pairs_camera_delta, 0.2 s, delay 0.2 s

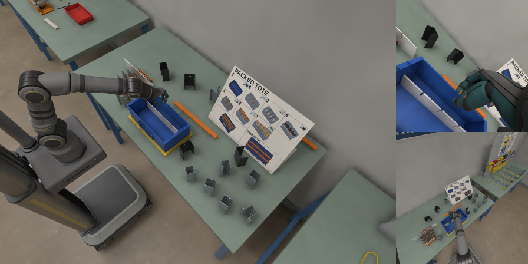R -175 -137 1116, -1 52 85, 74 -57 36, 12, tips 13 27 105, 18 52 105, 3 51 105. Base. Camera 1031, 0 -52 -85

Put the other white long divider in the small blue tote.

position x=-35 y=-57 z=+33 rotation rx=+0.0 ry=+0.0 rz=+0.0 grip=+1 thumb thumb_x=+0 thumb_y=+0 thumb_z=+0 index index_x=+0 index_y=+0 index_z=+0 middle middle_x=+0 middle_y=+0 middle_z=+0 | base forward=+0 left=+0 turn_left=+0.0
